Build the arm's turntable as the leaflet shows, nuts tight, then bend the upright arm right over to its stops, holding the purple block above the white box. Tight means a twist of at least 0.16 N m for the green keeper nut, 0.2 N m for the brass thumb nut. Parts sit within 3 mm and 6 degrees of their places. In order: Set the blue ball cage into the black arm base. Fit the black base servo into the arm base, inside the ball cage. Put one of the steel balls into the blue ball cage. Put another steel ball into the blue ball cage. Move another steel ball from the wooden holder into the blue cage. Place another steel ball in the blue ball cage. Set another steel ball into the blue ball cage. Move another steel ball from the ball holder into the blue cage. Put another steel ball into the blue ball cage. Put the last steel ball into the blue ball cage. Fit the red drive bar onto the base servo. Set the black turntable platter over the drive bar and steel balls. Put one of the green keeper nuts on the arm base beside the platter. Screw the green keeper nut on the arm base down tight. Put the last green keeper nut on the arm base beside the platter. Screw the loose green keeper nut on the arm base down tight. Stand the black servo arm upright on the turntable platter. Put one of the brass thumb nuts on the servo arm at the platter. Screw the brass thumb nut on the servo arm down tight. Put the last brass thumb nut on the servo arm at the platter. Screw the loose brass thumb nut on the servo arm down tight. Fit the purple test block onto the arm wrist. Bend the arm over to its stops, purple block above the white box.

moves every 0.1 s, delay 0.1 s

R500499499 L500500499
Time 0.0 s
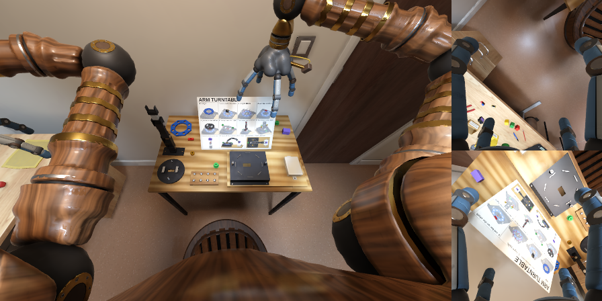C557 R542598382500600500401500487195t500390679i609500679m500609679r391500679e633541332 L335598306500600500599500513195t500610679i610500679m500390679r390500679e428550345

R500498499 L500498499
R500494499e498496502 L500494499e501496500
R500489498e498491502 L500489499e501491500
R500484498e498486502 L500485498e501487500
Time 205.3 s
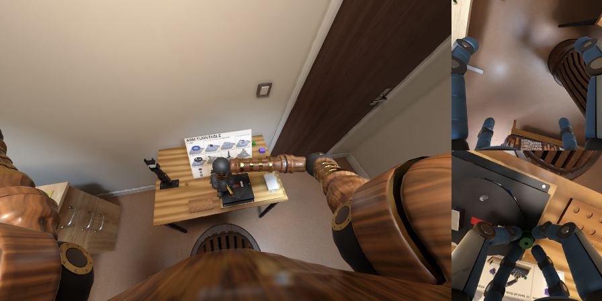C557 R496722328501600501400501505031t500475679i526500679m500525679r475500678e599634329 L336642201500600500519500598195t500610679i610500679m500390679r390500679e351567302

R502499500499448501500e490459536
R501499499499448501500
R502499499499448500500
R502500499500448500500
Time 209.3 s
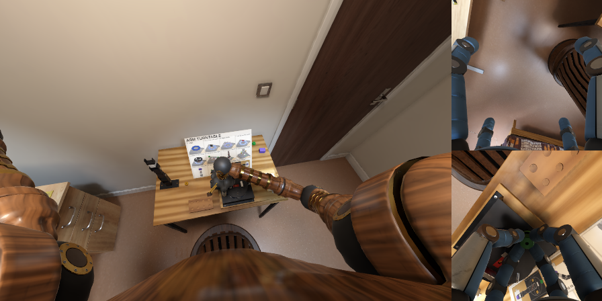C557 R497722328500600500494500600019t500481677i520500677m500520677r481500677e594662291 L336642201500600500519500598195t500610679i610500679m500390679r390500679e351567302

R501498499501552500500
R501499498501552499500
R501498499500552499500
R501498499500551500500
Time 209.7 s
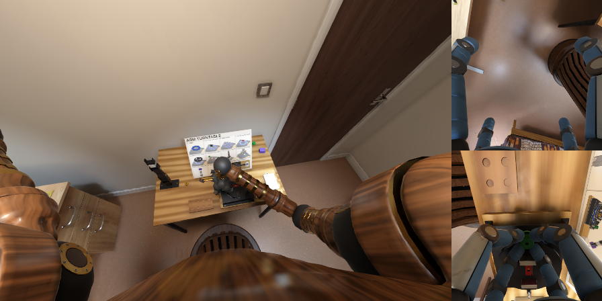C557 R497723328499600500567500574019t500481677i520500677m500520677r481500677e584671274 L336642201500600500519500598195t500610679i610500679m500390679r390500679e351567302

R501498499501550500500
R501498499500544499500
R501498499500534499500
R501498499500519500500
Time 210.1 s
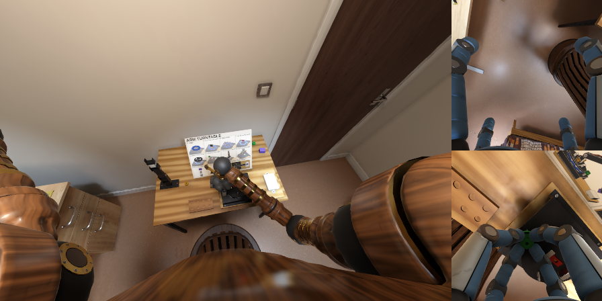C557 R497722329500600500600500503019t500481677i520500677m500520677r481500677e576674265 L336642201500600500519500598195t500610679i610500679m500390679r390500679e351567302

hold
Rt500507496i490500494m499489494r511500494
Rt500506497i492500496m499491496r508500496
hold
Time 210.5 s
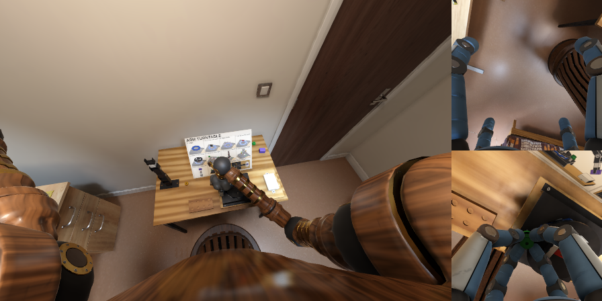C557 R497722328500600500600500492020t500480678i520500677m500520677r481500677e576674264 L336642201500600500519500598195t500610679i610500679m500390679r390500679e351567302

Ri492500496
hold
R501497498
hold
Ri491500495m500490495r509500495
Rt500508496i489500494m499489494r511500494
Rt500509495i487500493m499487492r513500493
R501498499500498500500t500505498i494500497m500493497r506500497
R501498499501494500500t500499500i500500501m500500501r499500500
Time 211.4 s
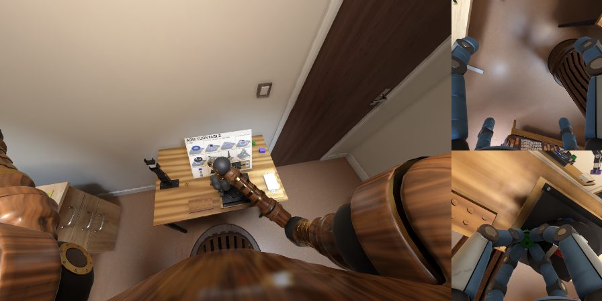C557 R497722328500600500600500493019t500480678i520500678m500519677r481500677e577674264 L336642201500600500519500598195t500610679i610500679m500390679r390500679e351567302

R501498499501485500500i501500500m500501500e499499501
R501498499500475500500t500498500i502500500m500502500r498500500
R501499499500465500500t500498500i502499499m500502499r498500500
R501500499500455500500
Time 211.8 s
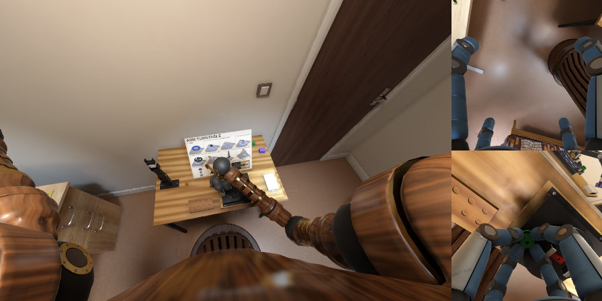C557 R497722328500600500598500522024t500478678i523500678m500522678r479500677e579673267 L336642201500600500519500598195t500610679i610500679m500390679r390500679e351567302

R501500499500450500500e514494521
R502500500500448500500
R502500500500448500500t500498500m501501500r499500500
R501499499500448500500
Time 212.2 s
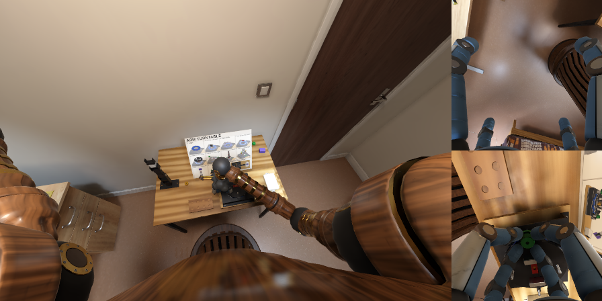C557 R497722328501600501555499583026t500477678i523499678m500523678r478500677e587669279 L336642201500600500519500598195t500610679i610500679m500390679r390500679e351567302

R501499499499448501500i501501501m500502501r498500501
R501499500499448501500i502501501
R501500500500448501500t500499501m500502501r498500502
R501500499500447501500r498500501
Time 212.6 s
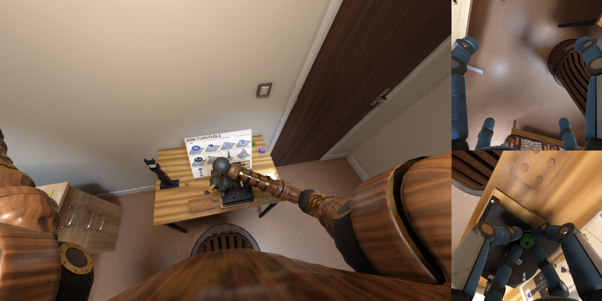C557 R497722328501600501488499599030t500475678i524500678m500524678r476500678e594662293 L336642201500600500519500598195t500610679i610500679m500390679r390500679e351567302

R502499499499448500500
R502499499499448500500
R501499499499448500500
R501499499499448500500
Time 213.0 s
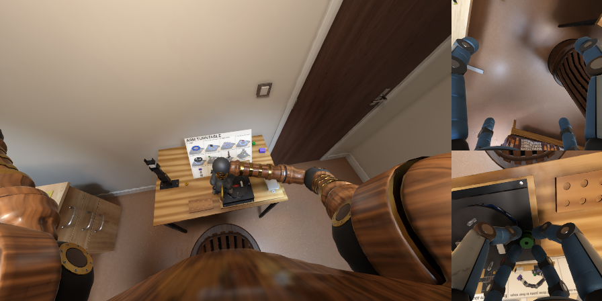C557 R497722328501600501415500552032t500474679i525500679m500525679r474500679e600644318 L336642201500600500519500598195t500610679i610500679m500390679r390500679e351567302

R502499499499448501500
R502500499499448501500
R501500500500448500500
R501499499500448500500
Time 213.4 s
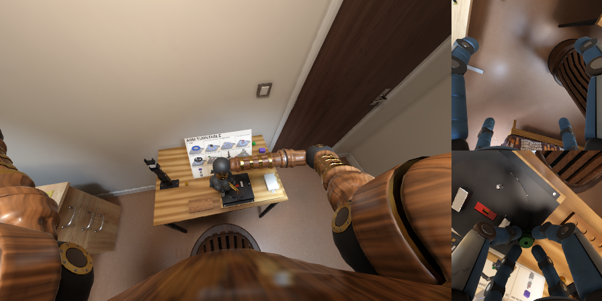C557 R497722328500600501401500485032t500474679i525500679m500525679r474500679e599632330 L336642201500600500519500598195t500610679i610500679m500390679r390500679e351567302

R502499499499448500500
R502499500499448500500
R501499500499448500500
R501499499499448500500e477461526
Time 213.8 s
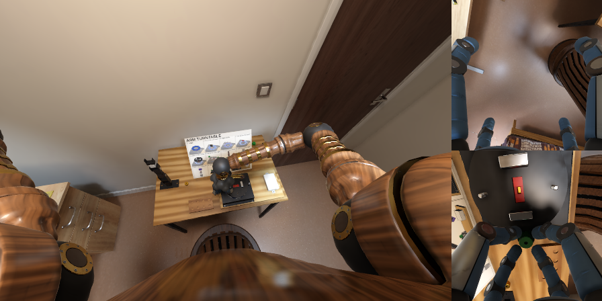C557 R497722328500600501442501419032t500474679i525500679m500525679r474500679e593616344 L336642200500600500519500598195t500610679i610500679m500390679r390500679e351567302

R501499499500448500500
R501499499500448501500
R501499499499452500500
R502499499500460500500
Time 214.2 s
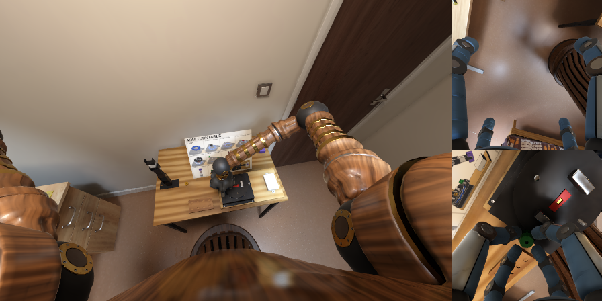C557 R497722328500600500527500404032t500474679i525500679m500525679r474500679e580596356 L336642200500600500519500598195t500610679i610500679m500390679r390500679e351567302

R502499499500473500500
R501499499
R501499500500498500500
hold
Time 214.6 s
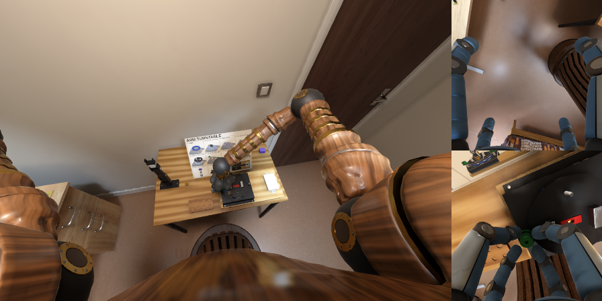C557 R497722328500600501557500418032t500474679i525500679m500525679r474500679e576591358 L336642200500600500519500598195t500610679i610500679m500390679r390500679e351567302

hold
hold
R501500499
R501501499
hold
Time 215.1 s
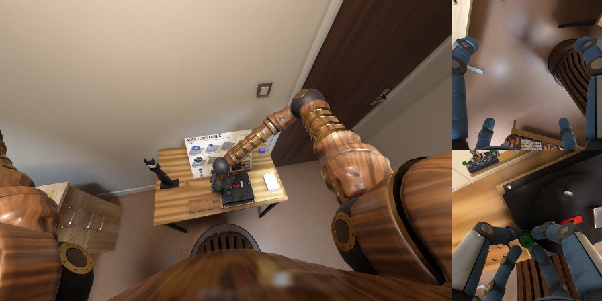C557 R497722328500600501557500418032t500474679i525500679m500525679r474500679e576592358 L336642200500600500519500598195t500610679i610500679m500390679r390500679e351567302

hold
hold
R500500499499502501500t500506500i496500500m500495500r505500500
R500500499499504501500
R501500499500508500500i495500500m500495500r505500500
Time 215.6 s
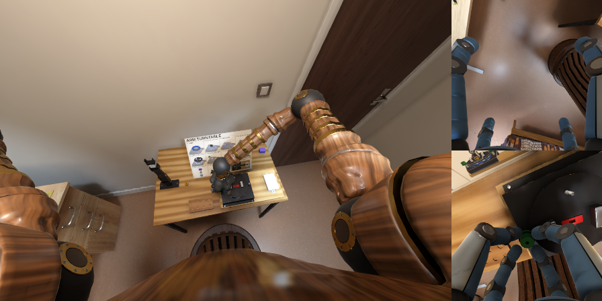C557 R497723328500600500554500416024t500479679i523500679m500522679r477500679e577592358 L336642200500600500519500598195t500610679i610500679m500390679r390500679e351567302

R502499499500512500500t500503499i497500499m500497499r503500499
R502499499500521500500t500506497i492500496m500493496r507500496
R501500499500530500500t500507496i491501495m500491495r508500495e513519492
R501500498500540500500m499492496
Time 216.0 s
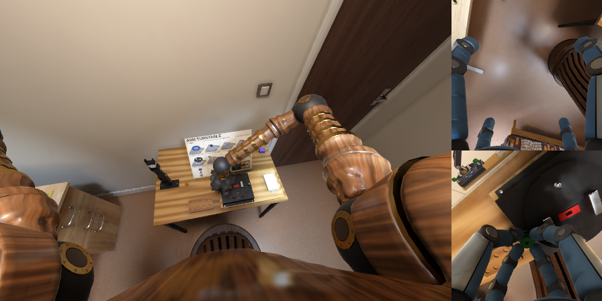C557 R497723328500600500526500403020t500480679i521500678m501520678r481500678e582598355 L336642200500600500519500598195t500610679i610500679m500390679r390500679e351567301

R501499498500548500500t500507496i491501495m499492495r507500496
R501499498500551500500t500509495i488501494m499489494r510500495
R501499498500552500500t500511494i487501493m500487493r513500493
R501499498500552500500t500512493i485501492m500486492r514500492
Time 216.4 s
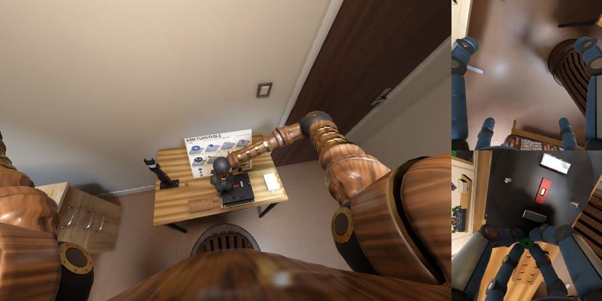C557 R497722328500600500452499412019t500481678i520500678m500519678r481500677e592613346 L336641200500600500519500598195t500610679i610500679m500390679r390500679e350567301

R501499498500552500500m500485492r515500492
R501499498500552500500
R500499498500551500500t500512493i485500491m500484491r516500491
R500498498500551499500i484500491m500483491e506535468
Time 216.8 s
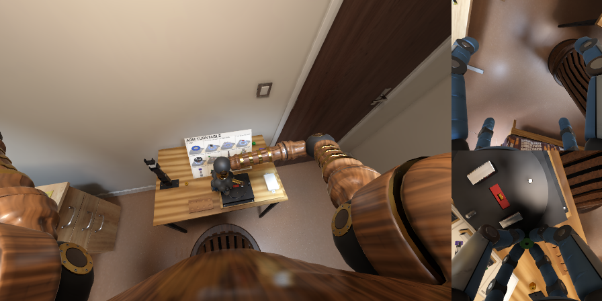C557 R497723328499600499404499472019t500481678i519500678m500519678r481500677e599630332 L336641200500600500519500598195t500610679i610500679m500390679r390500679e350567301

R500498498500552499500
R500499498501552500500m501483490r517500490
R501498498501552500500
R501498498500552500500
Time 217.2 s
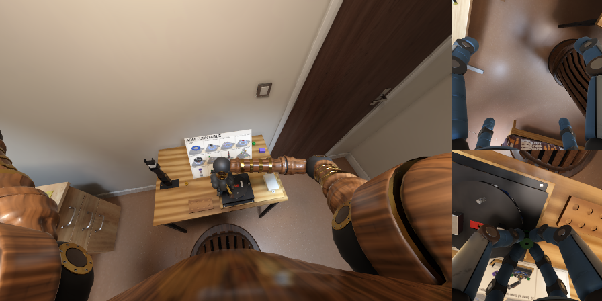C557 R497723328500600500408500540019t500481678i519500677m500519678r481500677e600642320 L336642200500600500519500598195t500610679i610500679m500390679r390500679e350567301

R500499498500551500500
R500498498500551500500
R500498498500552500500
R500498498501552499500
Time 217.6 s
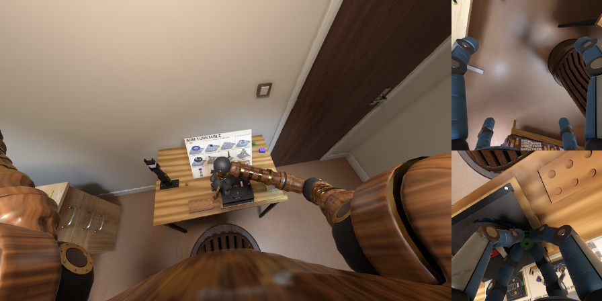C557 R497723328499600499463500593019t500481678i519500677m500519678r481500677e598657301 L336642200500600500519500598195t500610679i610500679m500390679r390500679e350567302

R500498498501552499500
R500498498500552500500t500513493i483500490m500482490r517499490
R500498498500551500500
R500498499500551499500
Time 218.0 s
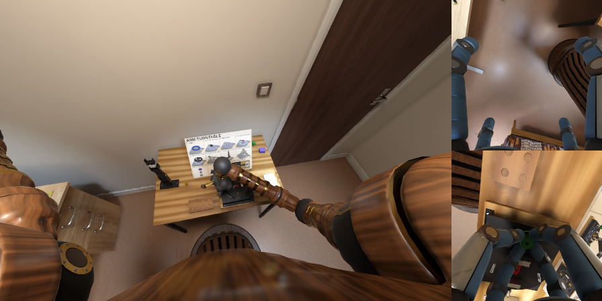C557 R497723328499600499549501587019t500481678i520498678m503520678r482502677e587669277 L336642201500600500519500598195t500610679i610500679m500390679r390500679e351567302

R500498499500551499500i482504490m495482490r516495491
R500498499501547499500i483508490m492482490r516492491
R501498499501542500500t500512493i483510490m490482490r515490491
R501498499501536500500t500510494i486511492m489485491r513488492
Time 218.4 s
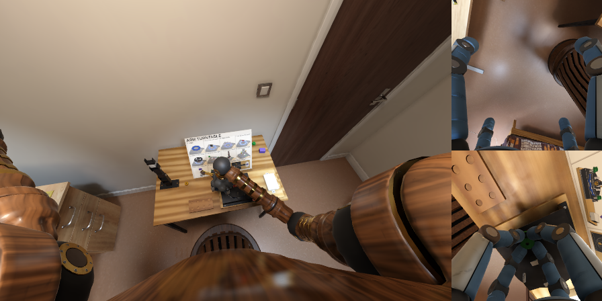C557 R497723328499600500594501535018t500482678i519495677m506519678r482505677e579673267 L336642201500600500519500598195t500610679i610500679m500390679r390500679e351567302

R501498499500531500500t500511493i485512491m488483490r515488491
R501499498500525500500i486513492m486484491r515486492
R501499498500520500500t500512493i486515491m485483490r517484490
R501498498500512500500i485516491m484482489r518483489
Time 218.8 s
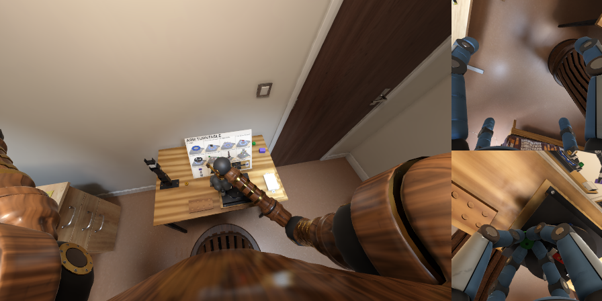C557 R496723328499600500600501500017t500482677i518494677m508519677r481503677e577674265 L336642201500600500519500598195t500610679i610500679m500390679r390500679e351567302

R502499498500505500500
Ri485511491m481482489r518490489
hold
R501499499500500500500
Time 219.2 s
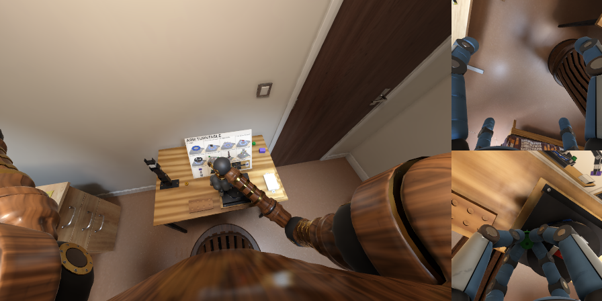C557 R497723328499600500600501493018t500482677i519500677m503519678r481500677e577674264 L336642201500600500519500598195t500610679i610500679m500390679r390500679e351567302

Rt501513493r519490488
hold
Ri484509491m490481489r519491489
Rt500511494i486507492m493484490r516493490
Rt500505498i494503497m496493497r507496497
Rt500499500i501500500m499500500r499500500
Rt500499500m500501500
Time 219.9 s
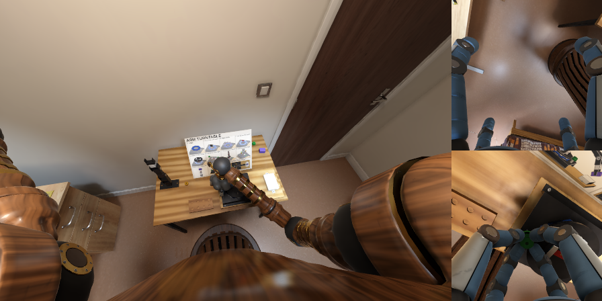C557 R497723329500600500600500494020t500481678i520500678m501520678r480500678e576674264 L336642201500600500519500598195t500610679i610500679m500390679r390500679e351567302

R501500499t500498500i501501500m499501500r498499500
Rt500498499i502501499m499502499r498499499
hold
Ri502501500
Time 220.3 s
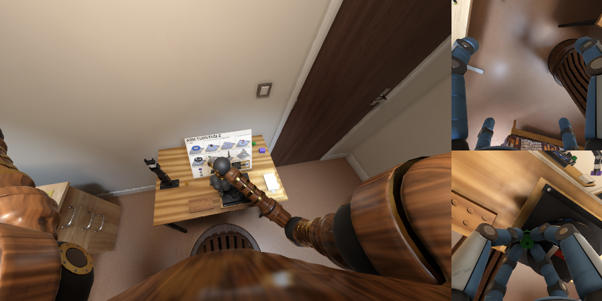C557 R497723329500600500600500493025t500478678i522500677m500523678r478500677e577674264 L336642201500600500519500598195t500610679i610500679m500390679r390500679e351567302

Rt500499500i501500500
R501494499500501500500t500498501i501500501m500501501r499500501
R501487499t500497501i501499501m500502501r498500501
R501483499i502499501r498500501
R501482498r498500501
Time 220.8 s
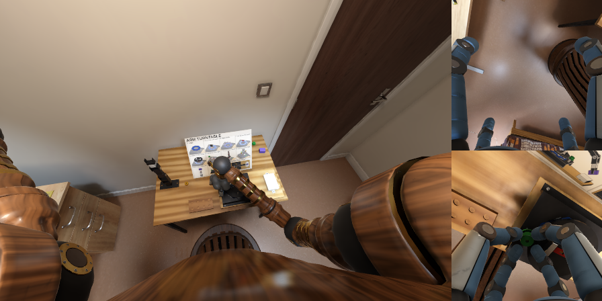C557 R497719329499600500600501492029t500475678i524500678m500524678r476500678e575674264 L336642201500600500519500598195t500610679i610500679m500390679r390500679e351567302

R501487499i501500501
Ri501500501
Rm500501500
hold
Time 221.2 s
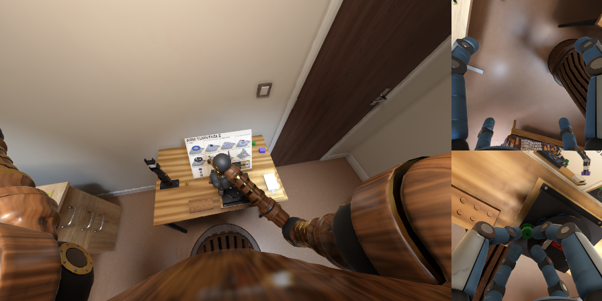C557 R497715328500600500600500492031t500475678i526500679m500525678r475500679e574674264 L336642201500600500519500598195t500610679i610500679m500390679r390500679e351567302

R502499499t500498500i502500500m500503500r497500500
R508497500500497500500t500497501i503500500
R518494503501492500500m500503500r497500500
R531492507501486500500t500498500e526495506
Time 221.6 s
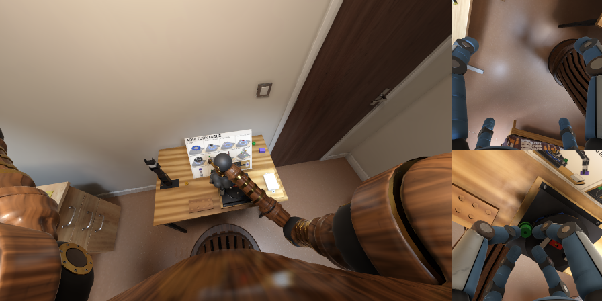C557 R500714329500600501600500498036t500472679i528500679m500528678r472500678e578674265 L336642201500600500519500598195t500610679i610500679m500390679r390500679e351567302

R542491511501481500500e536492508
R548491516501476500500
R549493522501472499500
R547495527501470499500
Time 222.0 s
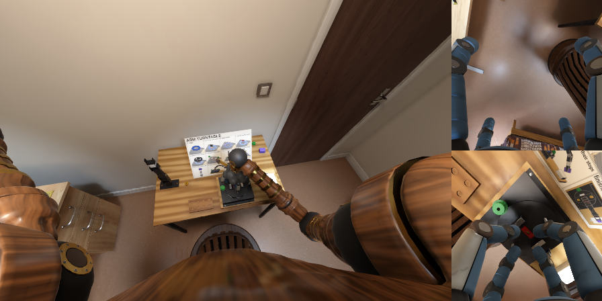C557 R517710335500600502596500528038t500471679i529500679m500529678r472500679e591670268 L336642201500600500519500598195t500610679i610500679m500390679r390500679e351567302

R545497530501468499500
R544498533501467499500
R542499534501467499500
R541499535501466499500
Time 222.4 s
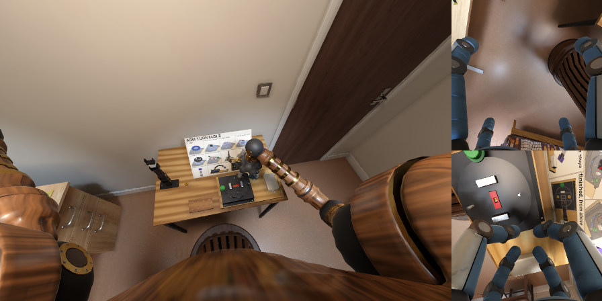C557 R538709351500600504567497574038t500471679i529500679m500529678r471500679e615657280 L336642201500600500519500598195t500610679i610500679m500390679r390500679e351567302

R541500536501466499500
R540500536501466499500
R538501537502465499500e531461525
R535502538502464499500e526461527
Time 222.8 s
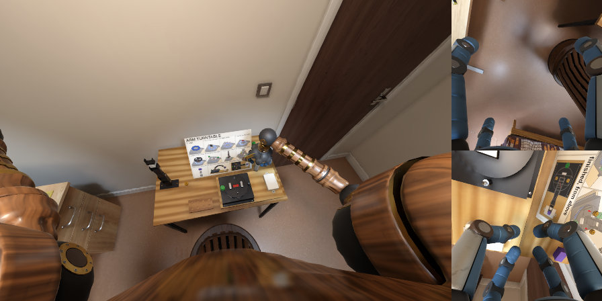C557 R554710367500600505520495598038t500471679i529500679m500529678r471500679e630641292 L335642201500600500519500598195t500610679i610500679m500390679r390500679e350567302

R533503539502464498500e520463527
R528505540501464498500e512467529
R524506541501463498500e506469530
R517508542502463498500e500472532
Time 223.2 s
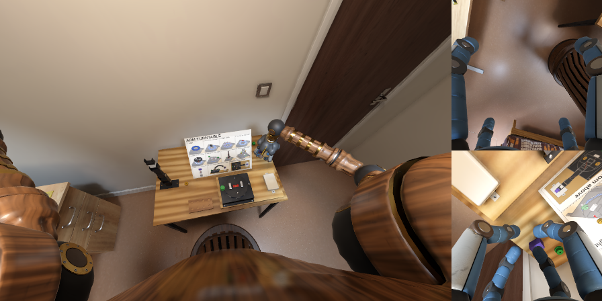C557 R567713385500600506465494593038t500471679i529500679m500529678r471500679e636625305 L335642201500600500519500598195t500610679i610500679m500390679r390500679e350567302

R511510541502463498500
R503512539502464497500
R497513537502467497500
R489516537502467497500
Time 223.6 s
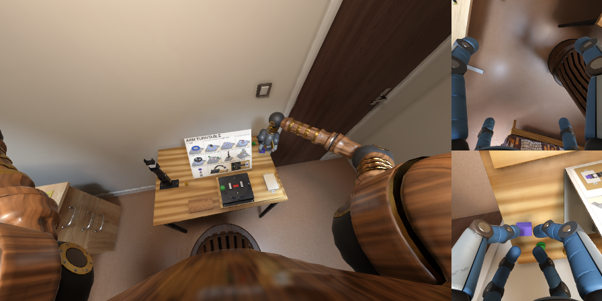C557 R569718403500600508421495562038t500471679i529500679m500529678r471500679e630617319 L335642200500600500519500598195t500610679i610500679m500390679r390500679e350567301

R483518539502466497500e465493537
R480519538502467497500e460494537
R481519535502469497500
R485516527502475498500
